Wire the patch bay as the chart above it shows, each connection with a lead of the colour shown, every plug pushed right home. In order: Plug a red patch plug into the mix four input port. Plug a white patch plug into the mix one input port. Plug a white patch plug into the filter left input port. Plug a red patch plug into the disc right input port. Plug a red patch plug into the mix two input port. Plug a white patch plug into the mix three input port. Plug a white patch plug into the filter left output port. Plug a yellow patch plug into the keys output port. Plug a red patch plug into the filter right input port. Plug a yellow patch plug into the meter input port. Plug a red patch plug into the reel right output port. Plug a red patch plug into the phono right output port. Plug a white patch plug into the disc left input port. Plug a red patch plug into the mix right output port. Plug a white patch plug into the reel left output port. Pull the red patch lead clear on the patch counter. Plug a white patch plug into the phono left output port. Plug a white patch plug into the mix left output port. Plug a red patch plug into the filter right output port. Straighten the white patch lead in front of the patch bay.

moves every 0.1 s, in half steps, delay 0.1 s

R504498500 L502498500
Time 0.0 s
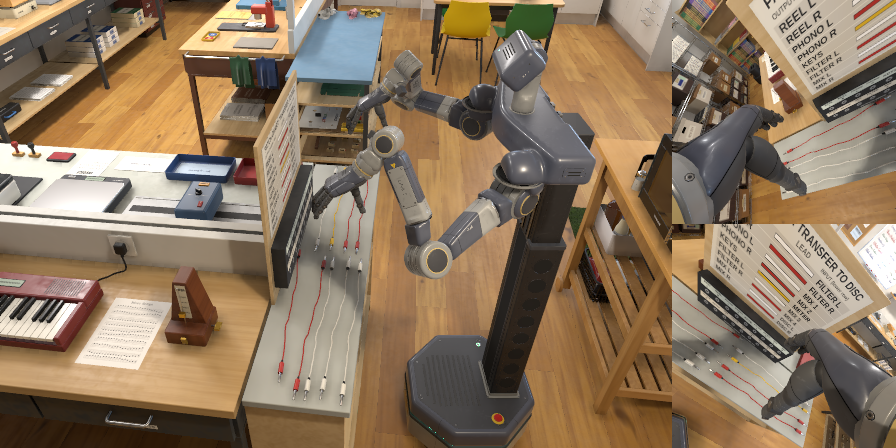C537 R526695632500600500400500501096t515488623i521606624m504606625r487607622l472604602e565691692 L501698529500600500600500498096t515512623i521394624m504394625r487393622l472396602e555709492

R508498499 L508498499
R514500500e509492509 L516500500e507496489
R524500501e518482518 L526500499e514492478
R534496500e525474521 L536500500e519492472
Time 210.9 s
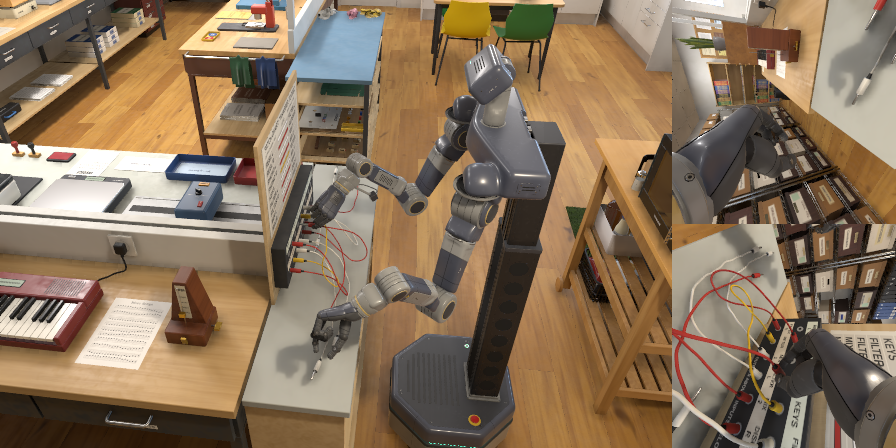C537 R482758593439578515476501403001t513536624i516559625m506545563r490543556l478542551e568766637 L490755460467571438588500453013t515473625i516433625m506456574r490460566l479461560e570769513

R498498502
R495498505
R493498505
R493500505
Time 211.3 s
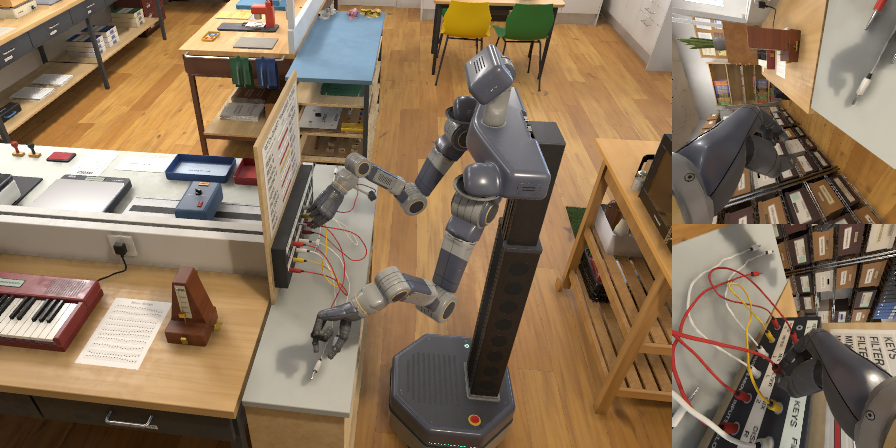C537 R481758593439578515476501403001t513536624i516559625m506545563r490543556l478542551e567766637 L490755460467571438588500453013t515473625i516433625m506456574r490460566l479461560e570769513

R491500505
R491500505
R492500503
R492498503
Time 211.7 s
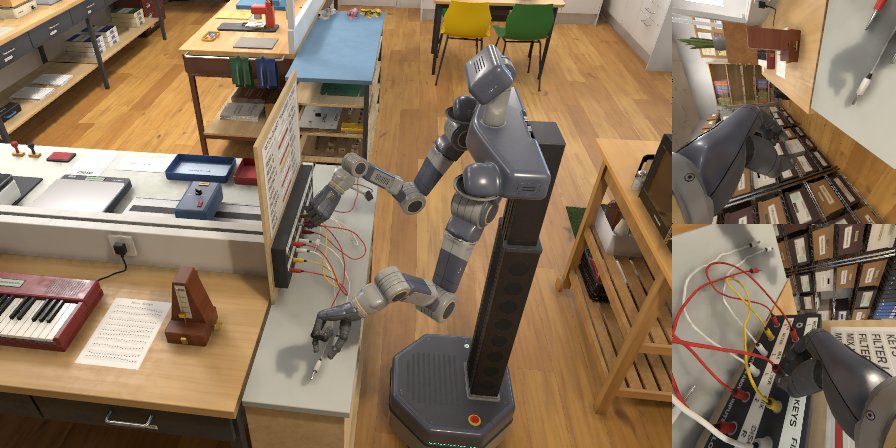C537 R478759593439578515476501403001t513536624i516559625m506545563r490543556l478542551e566765638 L490755460467571438588500453013t515473625i516433625m506456574r490460566l479461560e570769513

R493496505t500509497i501491497
R502500502t500511497i502490497
R506502501t500503499i501496499
Rt504500500m500500501r500499501l501499501
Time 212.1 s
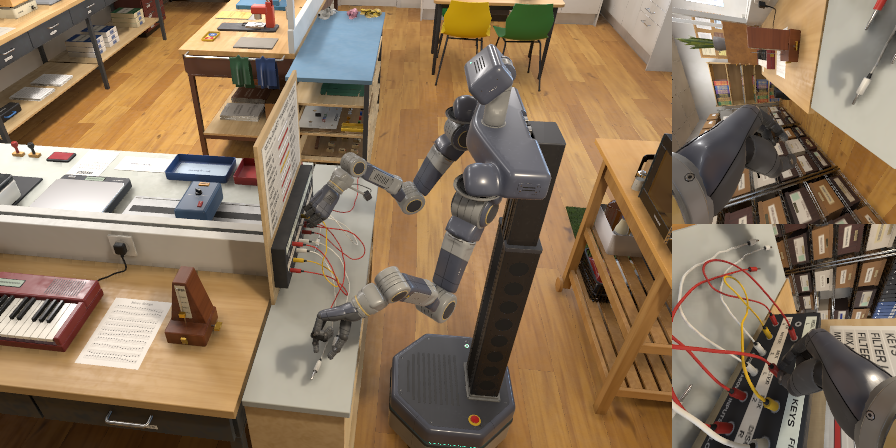C537 R477758593438577515476501403000t512543622i516555624m506545563r490543556l478542551e565765637 L490755460467571438588500453013t515473625i516433625m506456574r490460566l479461560e570769513

Ri500497499m500500502r500499502
hold
Rm500499502l501499501
Rr500500501
R506504503500498502500t502498501i500499500m500500502r500500502l501500502
R508506503500494504500t502492502i499505501m500501504r500498503l500499504
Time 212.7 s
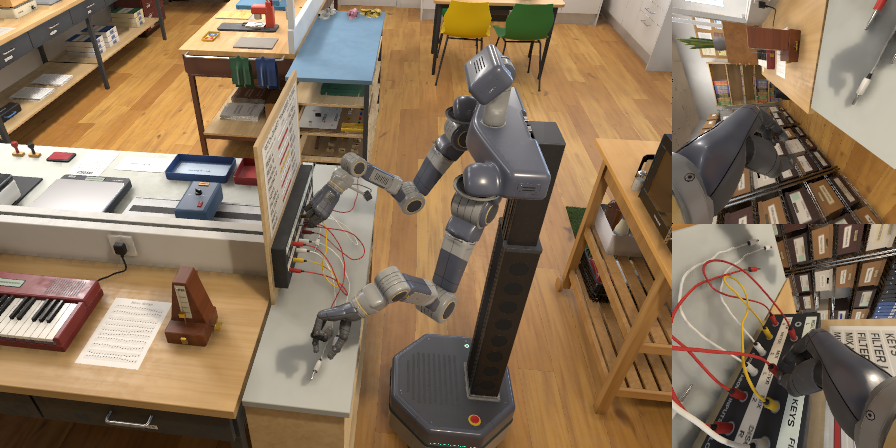C537 R477758593438577515476500403000t513541622i516556624m506544565r490542558l479541553e565765637 L490755460467571438588500453013t515473625i516433625m506456574r490460566l479461560e570769513

R508508503501490508500t502487502i499509501m500500504r500497504l500499503
R508510503501488512500t502487502i499509501r500498504l501498503
R508508503501490512500i500507500m500500502r500499503l501499503
R506504501501492508500i500503500m500500502r500500502l500500502
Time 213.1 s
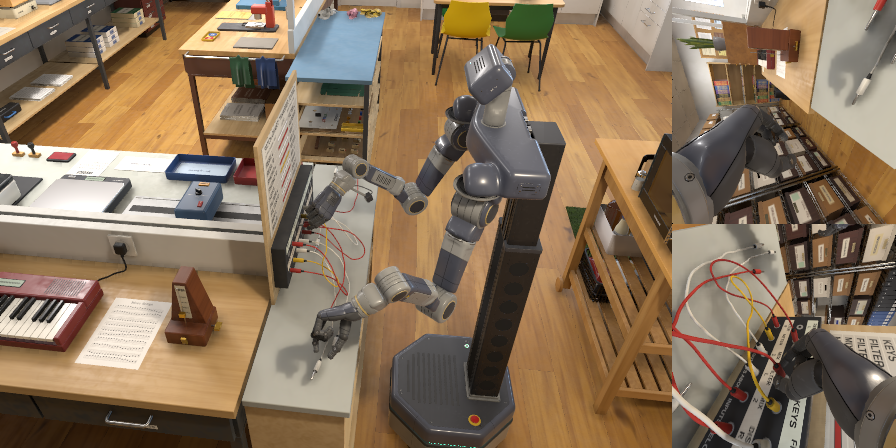C537 R478759593433573512482500402009t515530624i515564625m507544570r490539562l479539557e569767639 L490755460467571438588500453013t515473625i516433625m506456574r490460566l479461560e570769513

Rt500499500m500500502r500500502
Rm500500502l500500501
Rt500504500i500498500m500499503r500501502
Rt500506500i500495500
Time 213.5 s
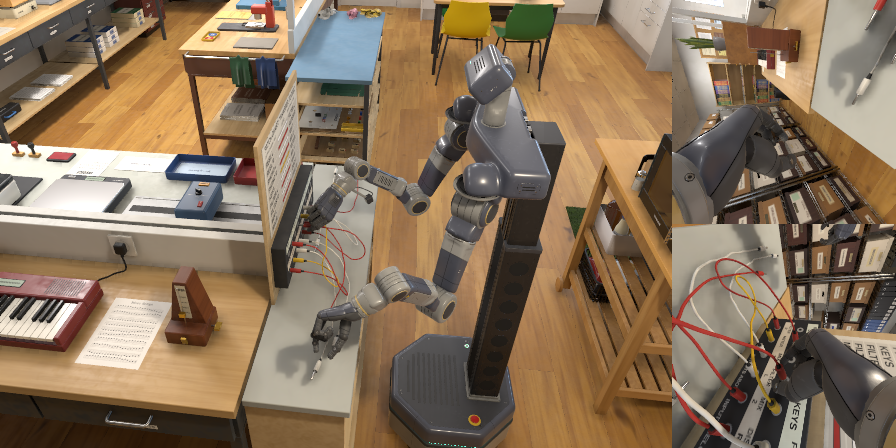C537 R479760593430571510486500401013t515527624i515567626m507544572r490539565l479539559e570768640 L490755460467571438588500453013t515473625i516433625m506456574r490460566l479461560e570769513

Ri500495500
Rt500505500i500495500
Rt499504500i500494500
Rt500504500i501494500
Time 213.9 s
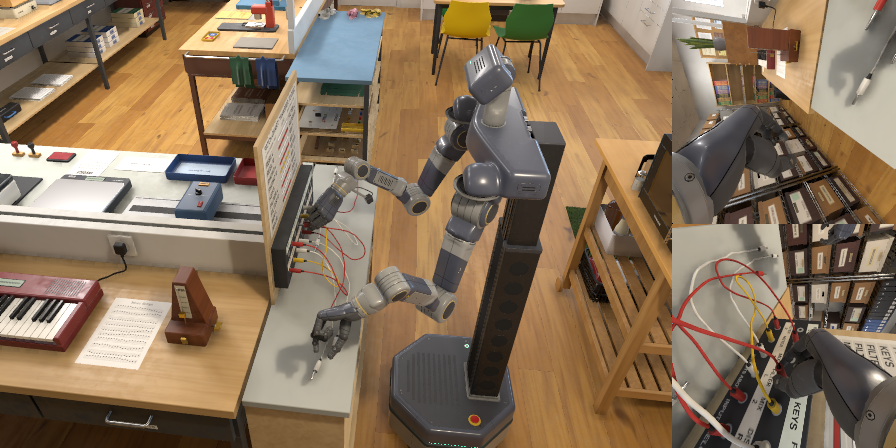C537 R479760593430571510486500401003t515534625i515561626m507543574r490540566l479539559e570768640 L490755460467571438588500453013t515473625i516433625m506456574r490460566l479461560e570769513

Rt500502499i500497499
Rt501509497i502491497m500500498r500500498l500501499
Rt502516494i503485494m500500497r500500497l501500497
Rt502519493i503482493m500500497l501500497
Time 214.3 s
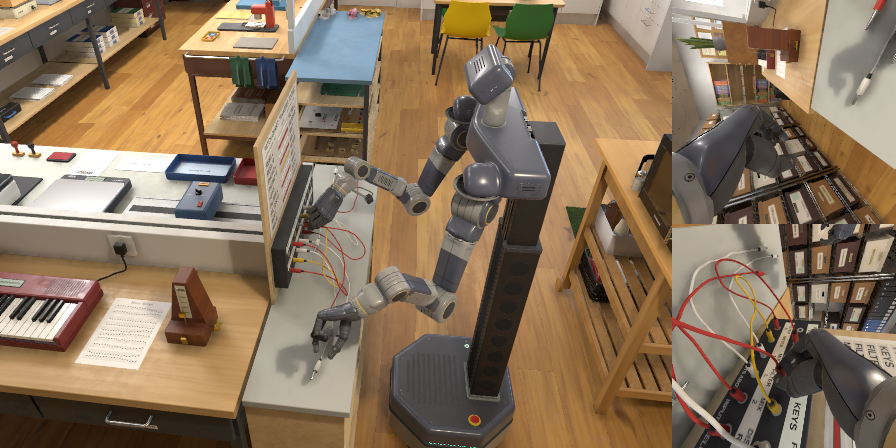C537 R479760593430571510486500401001t515535624i516559626m507543573r490540565l479539559e570768640 L490755460467571438588500453013t515473625i516433625m506456574r490460566l479461560e570769513

Rm500500497r500500497l501500497
R502498502i503482493m500500497r500500497
R500496502i503482493m500500497r500500497l500500498
R498496502m500500497r500500497l500500498
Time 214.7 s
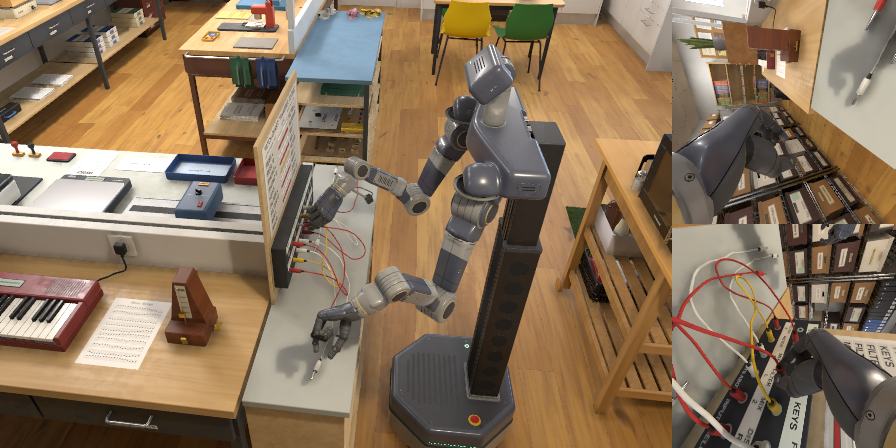C537 R478760593430571510486500401000t515536624i517559626m507543569r491540562l479539555e570768640 L490755460467571438588500453013t515473625i516433625m506456574r490460566l479461560e570769513

R494496503
R492496503m500500497r500501497l500501498
R493496505
Rm500500497
